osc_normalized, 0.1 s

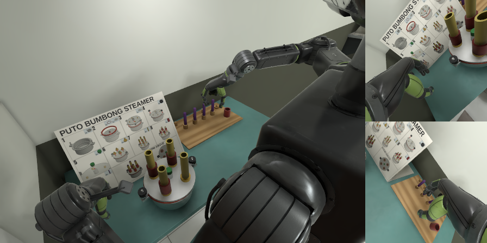R 454 -182 1020, 0 0 -100, 93 36 0, 49, tips 15 15 124, 23 79 125, 7 79 125, -10 40 66, -21 39 60. L 369 368 972, 0 0 -100, -93 36 0, 41, tips 15 -19 124, 23 -75 125, 6 -75 125, -10 -40 66, -22 -39 60. Base. Camera 11 356 1470, 61 -49 -62, -66 -75 -6

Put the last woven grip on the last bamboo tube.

[0.021, -0.110, -0.039, 0.001, 0.001, -0.013, -0.02, 0.000, 0.000, 0.000, 0.000, 0.000, 0.000, 0.000, 0.000, 0.000, 0.000, 0.000, 0.000, 0.000, 0.000, 0.000, 0.000, 0.000, 0.000, 0.000, 0.000, 0.000, 0.15, 0.000, 0.000, 0.000, 0.000, 0.000, 0.000, 0.000, 0.000, 0.000, 0.000, 0.000, 0.000, 0.000, 0.000, 0.000, 0.000, 0.000, 0.000]
